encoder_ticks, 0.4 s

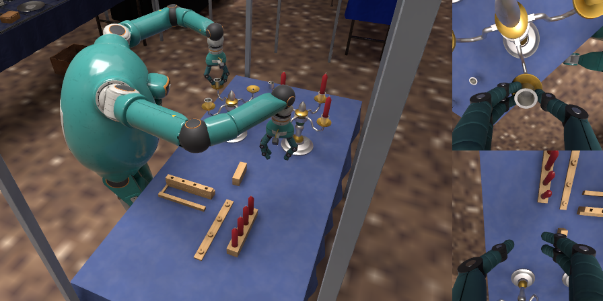R joints 77 77 -61 82 -86 93 52, 498 -412 1011, 0 0 -100, -87 49 0, 43, tips 0 -31 145, 12 30 147, -12 30 146. L joints 82 57 -64 110 -89 94 -107, 421 156 982, 0 0 -100, -100 -6 0, 19, tips 0 18 145, 12 -18 146, -12 -18 146. Torso joints 487. Base. Camera 98 -1309 1883, 18 73 -66, 97 -25 -2
2925,2922,1350,2980,1075,3112,2643,43,0,-31,145,12,30,147,-12,30,146,2981,2699,1325,3298,1034,3114,830,19,0,18,145,12,-18,146,-12,-18,146,487,0,0,2048

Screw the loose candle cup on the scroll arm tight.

2924,2923,1351,2981,1075,3111,2642,44,0,-30,145,12,31,147,-12,30,146,2980,2698,1327,3296,1035,3117,665,4,0,-12,129,12,8,135,-12,5,136,487,0,0,2048
